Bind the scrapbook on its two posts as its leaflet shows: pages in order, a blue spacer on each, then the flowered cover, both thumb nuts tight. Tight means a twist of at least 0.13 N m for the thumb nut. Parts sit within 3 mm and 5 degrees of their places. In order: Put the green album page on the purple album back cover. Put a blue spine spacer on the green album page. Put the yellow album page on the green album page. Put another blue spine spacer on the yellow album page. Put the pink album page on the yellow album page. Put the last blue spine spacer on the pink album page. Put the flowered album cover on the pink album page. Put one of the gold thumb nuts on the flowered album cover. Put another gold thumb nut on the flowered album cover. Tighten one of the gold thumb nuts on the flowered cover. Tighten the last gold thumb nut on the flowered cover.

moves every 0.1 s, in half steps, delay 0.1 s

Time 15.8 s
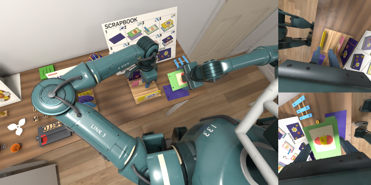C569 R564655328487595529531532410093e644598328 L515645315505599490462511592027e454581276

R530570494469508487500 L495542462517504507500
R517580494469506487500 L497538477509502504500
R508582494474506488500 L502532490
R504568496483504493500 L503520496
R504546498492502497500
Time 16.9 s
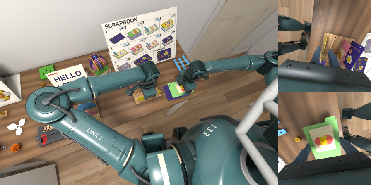C569 R570679326500600500527500404093e644613327 L514656308500600501465499594027e450584272

R482504496500502500500
R479506495
R482508496
R489510496
R496508500
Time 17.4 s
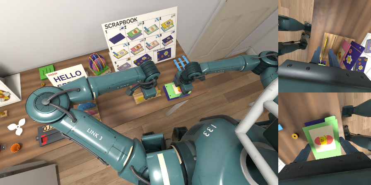C569 R566681325500600500526500403093e640614328 L514656308500600501465499594027e450584272

R497506504
R498504505
R498502501
R498502496
R502502495
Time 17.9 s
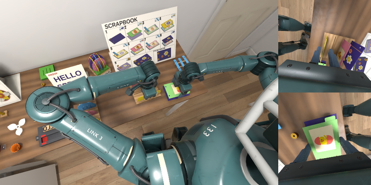C569 R565682326500600500526500403093e639615328 L514656308500600501465499594027e450584272

R504502496
R504502500
R503504505
R500504509500496500500
R497504508500492500500
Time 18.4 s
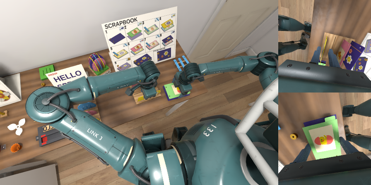C569 R566683325500600500526500403093e640615328 L514656308500600501465499594027e450584272

R499504498500504500500
R501504488500516500500
R501502493500502500500
R501502502500486500500
R498502501500498500500
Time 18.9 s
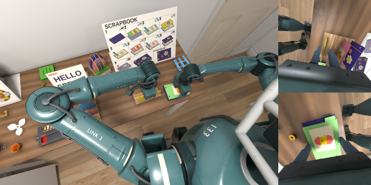C569 R566684325500600500526500403093e640616328 L514656308500600501465499594027e450584272

R500502496500514500500
R499504498500508500500
R499506503500496500500e496492502
R499504503500494500500e496492502
Re500500500
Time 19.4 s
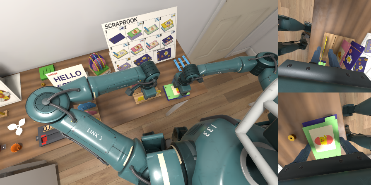C569 R565685325500600500525500403093e639616328 L514656308500600501465499594027e450584272

hold
hold
R498506501 L493524499
R498510501 L489548496
L492554497500498500500
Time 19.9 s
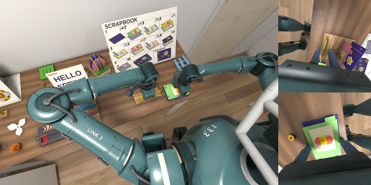C569 R565685325500600500525500403093e639616328 L514658308500600501465499593027e450585272

L499546498e500514509
L502528499
hold
hold
R500500500500500500515 L500498500500500500474
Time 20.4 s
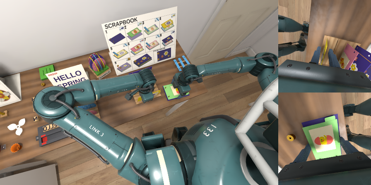C569 R565686325500600500525500403093e639617328 L513667307500600501464499593027e450589274

hold
hold
hold
hold
hold
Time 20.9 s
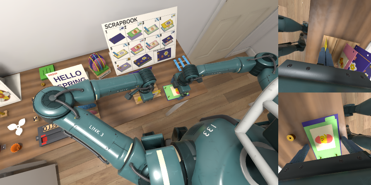C569 R565686325500600499525500403108e639617328 L513667308500600501464499593001e450589274

hold
hold
hold
R502472504500498500500 L504478494489498496500
R504446512500496500500 L506454490482496491500
R507442541500494500500 L507434487474494488500
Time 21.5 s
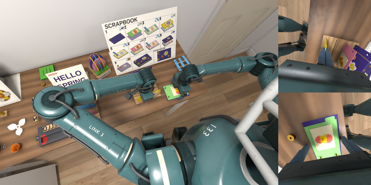C569 R565684326500600499526499403108e639615328 L513665308500600500464500593000e450588274

R513454570499494498500 L504422491469494487500
R514466591500494500500 L502418495466494486500
R518472598500494500500 L496420493466494486500e506482499
R520476597500494500500 L477428503468494485500e502486495
R520480593500492500500 L453442514468492485500
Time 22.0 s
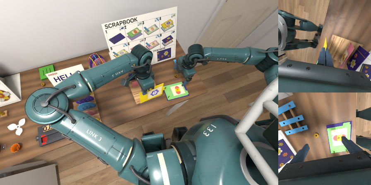C569 R569672345500600499531499405108e641609328 L513645306513595473461530587000e450583272

R516478595 L438462524468492485500
R512480590502496499500 L433482527470494486500
R510498569 L431488528476496487500
R506516539 L435488526483496493500
R504516516 L444492526490498498500
